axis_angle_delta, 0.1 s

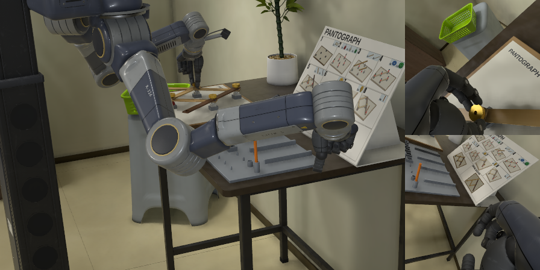R 359 -522 134, 6 30 -95, 70 67 26, 16, tips 18 25 107, 17 69 107, 6 43 74, -10 40 66, -22 39 60. L 538 428 65, 0 1 -100, -22 -97 0, 17, tips 15 -29 124, 24 -61 125, 6 -61 125, -10 -40 63, -21 -40 57. Base. Camera -366 -1539 629, 40 86 -33, 90 -44 -6

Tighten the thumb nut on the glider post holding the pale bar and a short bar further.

right position: 0.0 0.0 0.0; gripper: 1.6; thumb: 0.0 0.0 0.0; index: 0.0 0.0 0.1; middle: 0.0 0.0 0.0; ring: 0.0 0.0 -0.1; little: 0.0 0.1 0.0
left position: 0.0 0.0 0.0; gripper: 0.2; thumb: 0.2 -1.9 -0.6; index: -0.2 1.1 -0.4; middle: 0.0 1.1 -0.4; ring: 0.0 0.0 -0.2; little: 0.0 0.0 -0.2
base: 0.0 0.0 0.0
